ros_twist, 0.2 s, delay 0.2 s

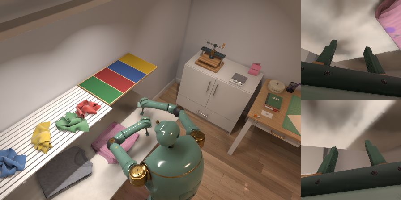R 731 -220 873, 50 -31 -81, 53 85 0, 60. L 533 -96 877, 43 -27 -86, 52 85 0, 60. Base. Camera -354 589 2302, 55 -45 -70, -57 -82 8

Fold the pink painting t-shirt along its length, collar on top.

right_twist: {linear: {x: 0.000, y: 0.000, z: 0.000}, angular: {x: 0.00, y: 0.00, z: 0.00}}
right_gripper: {position: 0.060}
left_twist: {linear: {x: 0.000, y: 0.000, z: 0.000}, angular: {x: 0.00, y: 0.00, z: 0.00}}
left_gripper: {position: 0.060}
cmd_vel: {linear: {x: -0.027, y: -0.217}, angular: {z: 0.43}}
